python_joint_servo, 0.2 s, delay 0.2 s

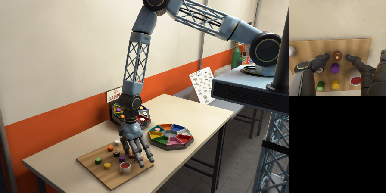R joints -25 64 15 110 -56 15 -81, 501 351 38, -3 1 -100, -98 21 3, 48, tips 0 -36 176, 30 125 157, 0 34 178, -30 125 157. Torso joints 751. Camera -190 1100 717, 59 -73 -34, -77 -64 1
arm.servo_j([-0.439, 1.111, 0.257, 1.919, -0.978, 0.254, -1.409])
arm.gripper.move(0.048)
arm.move_thumb(0.000, -0.036, 0.176)
arm.move_index(0.030, 0.125, 0.157)
arm.move_middle(0.000, 0.034, 0.178)
arm.move_ring(-0.030, 0.125, 0.157)
torso.move(0.751)

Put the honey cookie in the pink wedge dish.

arm.servo_j([-0.441, 1.112, 0.256, 1.918, -0.978, 0.253, -1.408])
arm.gripper.move(0.041)
arm.move_thumb(0.000, -0.031, 0.176)
arm.move_index(0.030, 0.124, 0.158)
arm.move_middle(0.000, 0.029, 0.178)
arm.move_ring(-0.030, 0.124, 0.157)
